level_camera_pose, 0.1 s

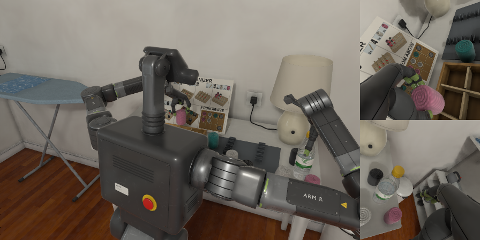R 452 506 692, -1 100 0, 88 1 47, 96, tips 15 -12 123, 21 106 124, 4 106 125, -13 107 122, -28 104 102. L -15 584 1145, 1 100 1, -92 1 -38, 45, tips 15 -15 125, 23 -75 125, 6 -74 125, -11 -43 56, -22 -42 51. Camera 738, -2 48 88, 100 4 0
R613626423499600500588501547096t500500500i500500500m500500500r500500500l500500500 L496646536501600501408501462045t500500500i500500500m500500500r500500500l500500500

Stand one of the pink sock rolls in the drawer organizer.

L486647539501600500408501462030t501487498i499507499m500506498
